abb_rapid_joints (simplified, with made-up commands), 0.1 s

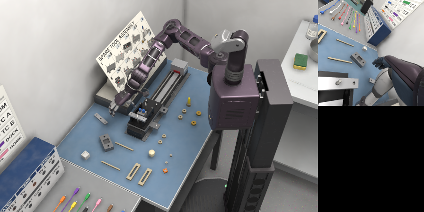R joints 86 61 -112 112 50 -36 44, 489 -193 977, 2 -1 -100, 89 46 1, 81, tips 13 -17 100, 18 95 100, 3 96 101, -10 96 99, -24 94 82. Torso joints 773. Base. Camera 339 1018 2391, -1 -66 -75, -100 3 -2
MoveAbsJ [85.7,61.3,-111.5,111.9,49.6,-36.4,44.3], v10, fine, tool0;
g_MoveTo 80.6;
Set_thumb [12.5,-17.3,99.6];
Set_index [17.7,95.4,100.2];
Set_middle [3.2,96.1,101.1];
Set_ring [-10.3,95.7,99.0];
Set_little [-23.6,93.6,81.7];
Set_torso [772.7];
Set_base [0.0,0.0,0.0];

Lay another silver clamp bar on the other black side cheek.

MoveAbsJ [81.4,56.1,-107.8,105.9,40.1,-45.7,63.4], v300, fine, tool0;
Set_thumb [12.5,-19.6,98.3];
Set_index [17.7,94.0,100.9];
Set_middle [3.2,95.1,102.2];
Set_ring [-10.4,95.4,99.1];
Set_little [-23.6,93.5,81.9];
Set_base [-0.1,0.1,0.0];
